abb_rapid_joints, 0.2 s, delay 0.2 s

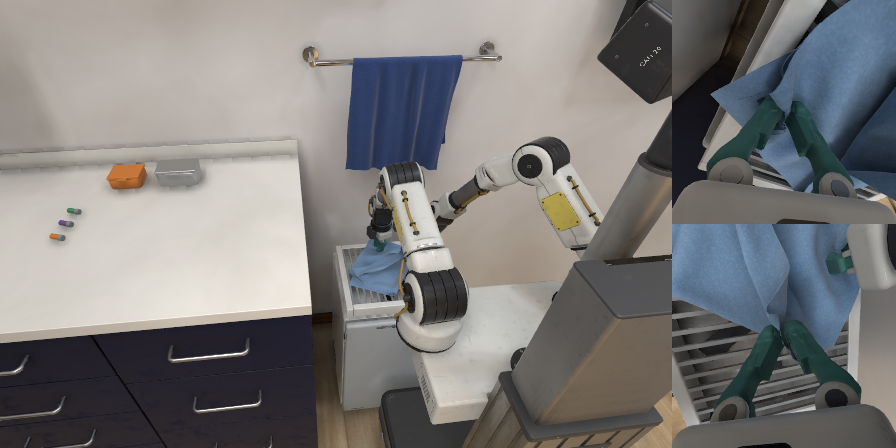R joints -27 43 7 105 29 11 83, 446 103 680, 23 33 -91, 95 13 29, 2. L joints 4 63 8 79 -11 39 -64, 541 166 611, 0 0 -100, -95 -31 0, 3. Torso joints 484. Camera -406 436 1523, 76 -10 -64, -12 -99 1
T_ROB_R: MoveAbsJ [-26.9,43.5,6.6,105.3,28.8,10.7,83.3], vmax, fine, tool0;
T_ROB_R: g_MoveTo 1.8;
T_ROB_L: MoveAbsJ [3.8,62.9,7.6,78.6,-10.5,39.1,-63.9], vmax, fine, tool0;
T_ROB_L: g_MoveTo 2.5;
Set_torso [484.3];

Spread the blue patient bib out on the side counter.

T_ROB_R: MoveAbsJ [-26.8,41.3,6.1,107.9,28.3,10.7,82.9], vmax, fine, tool0;
T_ROB_R: g_MoveTo 4.3;
T_ROB_L: MoveAbsJ [3.8,59.7,7.7,81.9,-10.3,38.9,-63.3], vmax, fine, tool0;
T_ROB_L: g_MoveTo 0.9;
